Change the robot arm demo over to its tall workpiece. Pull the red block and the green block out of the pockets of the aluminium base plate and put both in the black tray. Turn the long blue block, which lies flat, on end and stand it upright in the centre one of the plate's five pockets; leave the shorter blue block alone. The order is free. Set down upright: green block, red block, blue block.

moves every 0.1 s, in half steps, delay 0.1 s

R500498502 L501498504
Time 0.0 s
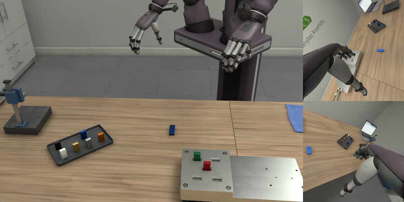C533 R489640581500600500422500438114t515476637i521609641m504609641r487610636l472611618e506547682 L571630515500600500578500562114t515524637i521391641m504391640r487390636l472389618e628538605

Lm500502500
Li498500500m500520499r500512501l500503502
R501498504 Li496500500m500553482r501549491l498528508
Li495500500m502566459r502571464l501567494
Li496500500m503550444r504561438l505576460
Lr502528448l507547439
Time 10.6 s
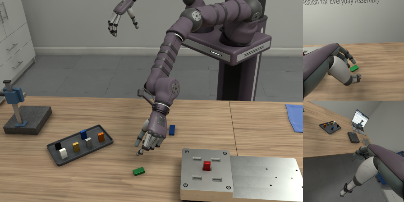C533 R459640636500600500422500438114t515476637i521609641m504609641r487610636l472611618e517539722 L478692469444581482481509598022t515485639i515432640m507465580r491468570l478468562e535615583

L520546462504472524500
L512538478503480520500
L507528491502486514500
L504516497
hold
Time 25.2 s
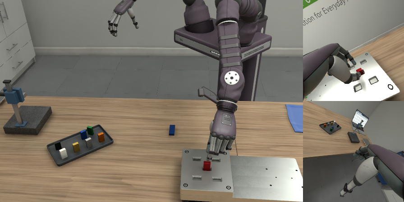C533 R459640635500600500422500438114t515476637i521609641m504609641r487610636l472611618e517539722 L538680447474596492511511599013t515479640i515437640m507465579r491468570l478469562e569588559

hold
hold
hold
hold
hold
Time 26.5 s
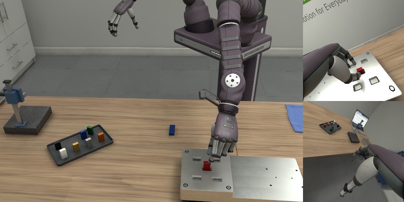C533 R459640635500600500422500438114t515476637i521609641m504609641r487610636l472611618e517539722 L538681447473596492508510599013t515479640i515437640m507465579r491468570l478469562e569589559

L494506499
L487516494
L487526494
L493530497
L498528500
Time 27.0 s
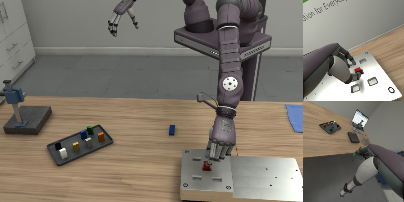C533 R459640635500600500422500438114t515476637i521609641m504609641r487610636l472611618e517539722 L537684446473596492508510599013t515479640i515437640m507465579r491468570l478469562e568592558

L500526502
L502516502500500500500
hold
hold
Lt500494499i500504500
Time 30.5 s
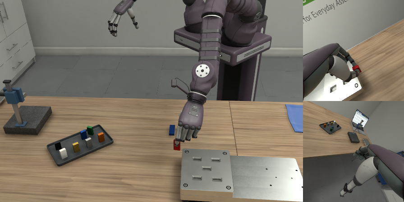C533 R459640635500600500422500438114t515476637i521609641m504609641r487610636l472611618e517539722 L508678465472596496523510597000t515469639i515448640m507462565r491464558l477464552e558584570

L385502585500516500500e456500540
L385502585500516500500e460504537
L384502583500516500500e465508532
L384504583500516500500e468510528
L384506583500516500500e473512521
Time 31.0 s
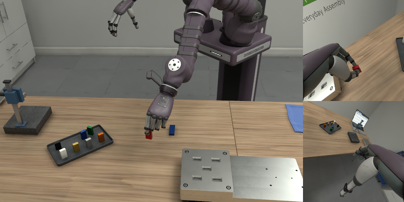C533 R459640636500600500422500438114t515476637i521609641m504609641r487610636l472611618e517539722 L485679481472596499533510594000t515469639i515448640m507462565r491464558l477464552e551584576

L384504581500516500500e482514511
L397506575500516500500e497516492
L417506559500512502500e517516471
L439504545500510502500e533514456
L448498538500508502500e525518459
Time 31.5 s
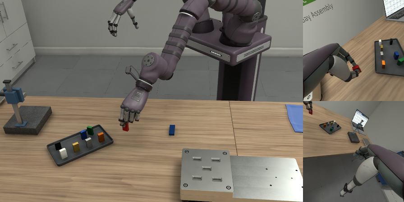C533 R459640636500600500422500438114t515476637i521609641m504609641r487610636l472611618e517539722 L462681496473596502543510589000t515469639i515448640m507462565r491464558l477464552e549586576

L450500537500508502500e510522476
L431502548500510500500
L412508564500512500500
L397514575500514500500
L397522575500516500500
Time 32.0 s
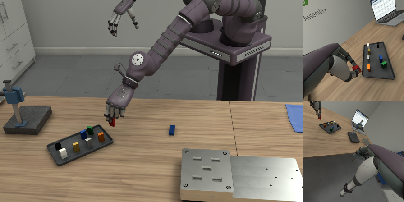C533 R459640636500600500422500438114t515476637i521609641m504609641r487610636l472611618e517539722 L449682506473596505549510586000t515469639i515448640m507462565r491464558l477464552e550591573

L419526559500514502500
L448528538500510502500
L475522519
L488516510
L495508507498502500500
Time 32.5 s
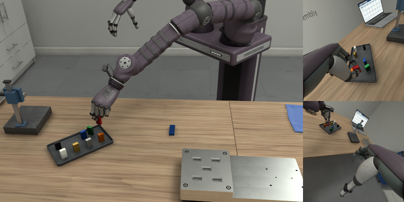C533 R459640636500600500422500438114t515476637i521609641m504609641r487610636l472611618e517539722 L435687515473596507556510582000t515469639i515448640m507462565r491464558l477464552e543604575

hold
hold
L502498502
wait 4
L506498499
hold
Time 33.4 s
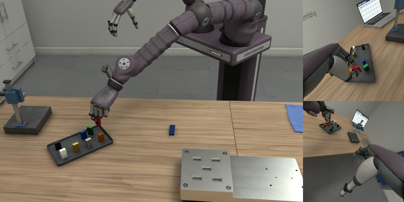C533 R459640636500600500422500438114t515476637i521609641m504609641r487610636l472611618e517539722 L434688516473596506557510582000t515469639i515448640m507462565r491464558l477464552e542605575

hold
hold
hold
L502512502502500502500
L503526504503502504500
L503546504
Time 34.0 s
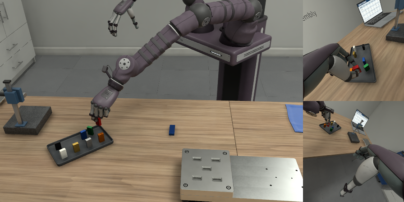C533 R459640636500600500422500438114t515476637i521609641m504609641r487610636l472611618e517539722 L434689515473596507556510582000t515469639i515448640m507462565r491464558l477464552e542606575

L503554504501502506500
L501550504
L502540502
L502528502
L502522502500500502500t501488497i501511495
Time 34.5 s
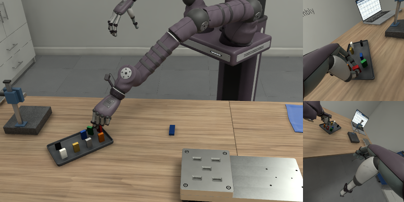C533 R459640636500600500422500438114t515476637i521609641m504609641r487610636l472611618e517539722 L434699516470595508557511581000t515469639i515448640m507462565r491464558l477464552e540612576

L502514502t500496499i500504499
Lt500501500i500499500
Lt500503500i501497500
Lt500505500i501495500
Lt500508500i500492500m500502506r500502505l500502504
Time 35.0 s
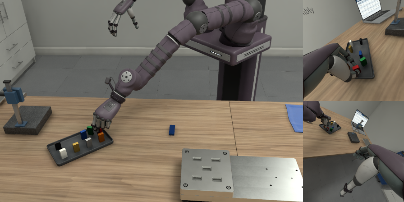C533 R459640636500600500422500438114t515476637i521609641m504609641r487610636l472611618e517539722 L434701516470595508557511581003t515472639i515445641m507462565r491464558l477464552e540614577

Lt501505500m500503509r500504508l501504507
Lt500503500i499497500m500502510r500504508l500503508
Lm499500507r500501507l500501506
Lm499500505r500500504l500501504
Lr500500503
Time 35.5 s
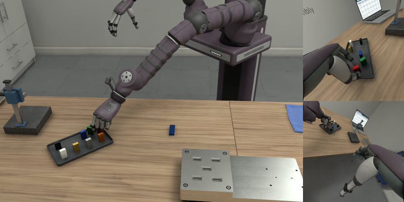C533 R459640636500600500422500438114t515476637i521609641m504609641r487610636l472611618e517539722 L434702516470595508557511581011t515478639i515438641m507465576r491468567l478468560e540614577

Lm500500502
Lm500500502
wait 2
L502482502e509492492
L504464501
L506450501500504500500
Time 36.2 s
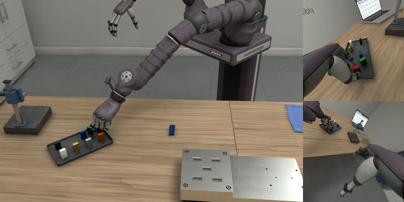C533 R459640636500600500422500438114t515476637i521609641m504609641r487610636l472611618e517539722 L434700516470595508557511581011t515478639i515438641m506465580r491468570l478469562e541613576

L512446500500508500500t500506500i500494500
L536458500504518499500t500507500i500493500
L560468496508528499500
L588482495510536500500
L605490494512542500500
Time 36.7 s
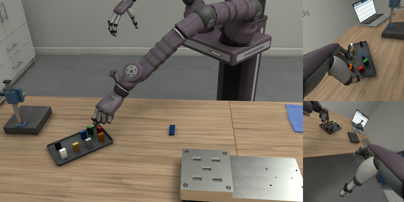C533 R459640636500600500422500438114t515476637i521609641m504609641r487610636l472611618e517539722 L440693515472595514565509575021t515484639i515432641m506465580r491468570l478469562e547605570

L615494496510544500500
L617496496511546502500
L619496494511546502500
L621500493513546502500
L621504493514548500500
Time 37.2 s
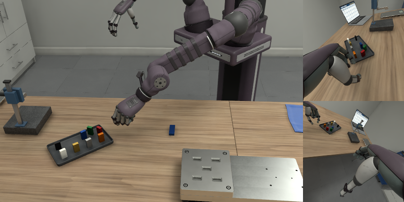C533 R459640636500600500422500438114t515476637i521609641m504609641r487610636l472611618e517539722 L463693515478593528585504552022t515485639i515431641m506465580r491468570l478469562e574608551

L621506493514548500500
L621510495514546500500
L621512495512546500500e565562487
L619516496512546500500e547562492
L615520494514546500500
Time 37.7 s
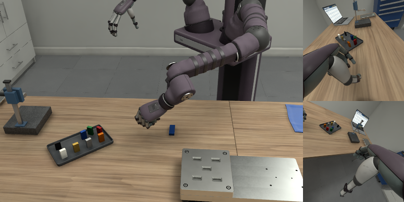C533 R459640635500600500422500438114t515476637i521609641m504609641r487610636l472611618e517539722 L491695514491591541598501519022t515485639i515431641m506465580r491468570l478469562e597623544

L605526496514544500500
L589530499512542500500
L563530501510532498500
L539528501508524499500
L519520503
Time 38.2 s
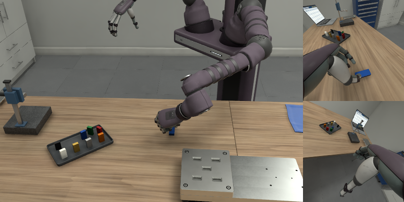C533 R459640635500600500422500438114t515476637i521609641m504609641r487610636l472611618e517539722 L508700513502587548600501494022t515485639i515431641m506465580r491468570l478469562e598630544

L509512503502508500500
L505506503
L504502501500504498500
hold
hold
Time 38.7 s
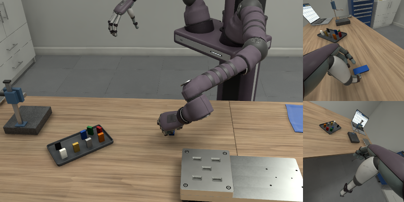C533 R459640635500600500422500438114t515476637i521609641m504609641r487610636l472611618e517539722 L510702513506587550599500489022t515485639i515431641m506465580r491468570l478469562e594633545

L500498502500500500500
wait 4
L499498504
hold
hold
hold
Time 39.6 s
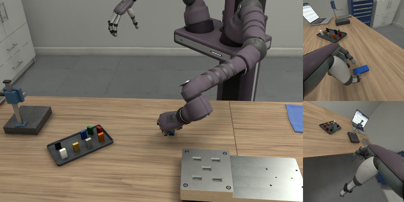C533 R459640635500600500422500438114t515476637i521609641m504609641r487610636l472611618e517539722 L509702514506587550599500489022t515485639i515431641m506465580r491468570l478469562e594633545

L500508502
L500520502
L500530502
L500530502
L501520504
L502510502
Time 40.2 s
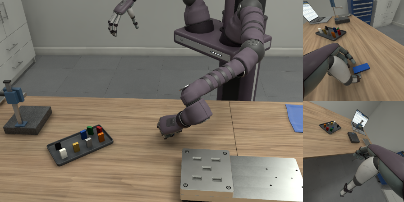C533 R459640635500600500422500438114t515476637i521609641m504609641r487610636l472611618e517539722 L509707514506587550599500489022t515485639i515431641m506465580r491468570l478469562e592635546

hold
Lt500494500i500506500
hold
hold
Lt500496500i500506500
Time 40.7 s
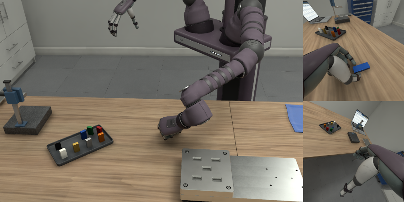C533 R459640635500600500422500438114t515476637i521609641m504609641r487610636l472611618e517539722 L509708514505587550599500489014t515480639i515436641m506465580r491468570l478469562e592636546

Lt500496500i500506500
Li500506500
Lt500496500i500506499
Lt499500500i500507499
Lt500498499i501504498
Lt500492498i501509496m500500497r500499498l500499498
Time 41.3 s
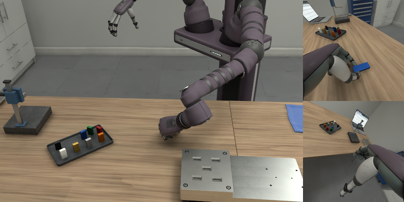C533 R459640635500600500422500438114t515476637i521609641m504609641r487610636l472611618e517539722 L509708514505587550599500489009t515477640i515442641m506465580r491468570l478469562e592636546

Lt501485496i502514494m500500496r500500496l500500497
Li501513495m500500496r500500496
Lt501484497i502514495m500500496r500500496l500500497
Lt500490498i501509497m500500496r500499496l500499497
Lt500491499i501508498m500500496l500499497
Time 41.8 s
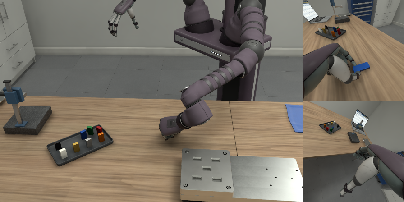C533 R459640635500600500422500438114t515476637i521609641m504609641r487610636l472611618e517539722 L509708514506587550599500489007t516476639i516443640m507465574r491468565l478468558e592636546

Lt500490498i501510497m500500496r500499497l500499497
Lt500492498i501509497m500500496r500499497l500499497
Lt500490498i501510496m500500496r500499497l500499497
Lt500488497i501512495m500499497r500499497
L500490502t500492498i501508497m500499498r500499498l499499498
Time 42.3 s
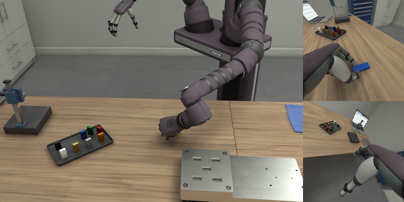C533 R459640635500600500422500438114t515476637i521609641m504609641r487610636l472611618e517539722 L509708514506587550599500489007t516476639i515443640m507465568r491466559l478466553e592636546

L500472502t500490498i501509497m500498498r500498498
L502454500494500501500t500492498i501507497l499499499
L505440495484500503500t500493499i500506498l500499500
L510436490472500505500r500500501e564452483
L516436477462500505500m500500501
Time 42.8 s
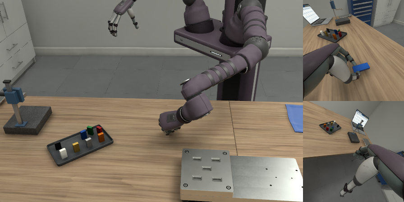C533 R459640635500600500422500438114t515476637i521609641m504609641r487610636l472611618e517539722 L510700512505590543599500488009t515476639i515442640m507463566r491464557l477465552e598629544

L520440464456500506500
L526444451452500506500
L529450444452500506500
L532454438450500507500
L533458433450500507500e551454503
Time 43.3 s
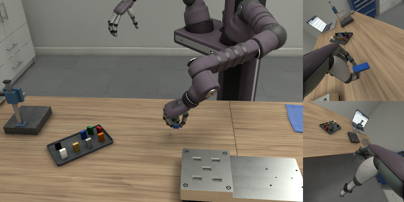C533 R459640635500600500422500438114t515476637i521609641m504609641r487610636l472611618e517539722 L514690502502599515599500489009t515476639i514442640m507463567r491464558l477465552e610619543

L533460431450500507500
L534464429452500506500
L534466429450500507500
L534468429450500507500
L536472429450500507500e538468510
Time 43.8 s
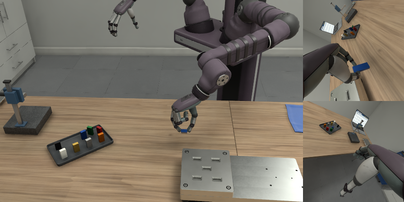C533 R459640635500600500422500438114t515476637i521609641m504609641r487610636l472611618e517539722 L521683485498598480599500489009t515476639i514442640m507463567r491464558l477465552e620609544

L536474427450500507500e534472510
L536478427450500507500e528474509
L536480425450500507500t500492498i501508497e524480508
L536482425450500507500t501490498i502510497m500500499e525496506
L534486427450502507500t501489497i502511496r500500499e535532502
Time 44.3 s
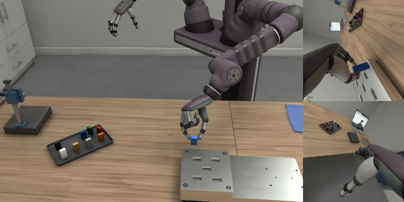C533 R459640635500600500422500438114t515476637i521609641m504609641r487610636l472611618e517539722 L529677465494583444599500489008t515476639i515442640m507463567r491464558l477465552e628603546

L533490431450502507500t501487497i502513496e544578498
L529498436452502506500t501486497i502514495e551626499
L528506440452500506500t501485496i502515494e545656504
L526512451456498506500e532652509
L520516466466498504500e521626515
